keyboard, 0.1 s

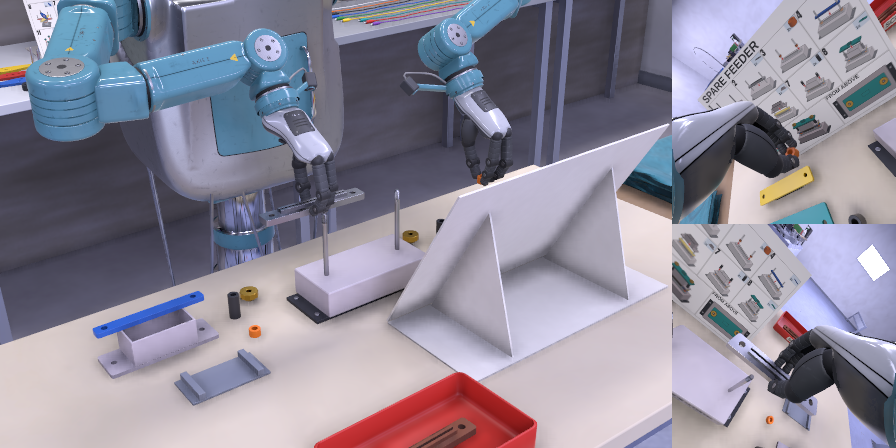R -51 524 1139, 0 100 0, 56 0 -83, 20, tips 15 29 124, 23 64 125, 6 64 125. L 226 556 1296, 0 100 0, -67 1 74, 9, tips 15 -31 124, 24 -55 126, 6 -54 126. Base. Camera 713, -1 44 90, 100 3 0

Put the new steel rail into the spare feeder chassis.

R> d17 w14 x15 L> x9
